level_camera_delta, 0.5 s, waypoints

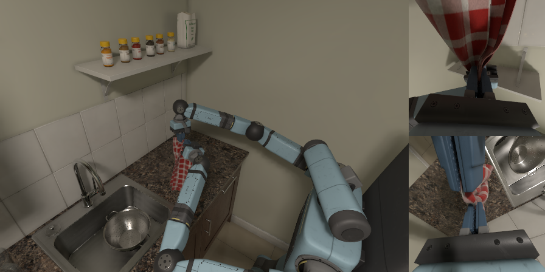R -89 635 942, 0 100 -9, -84 -5 -55, 3. L -54 625 884, -44 2 90, -84 -35 -41, 4. Camera 1921, 3 54 84, 100 -6 0

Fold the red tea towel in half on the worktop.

R525502497474526489502 L509492497505521487496
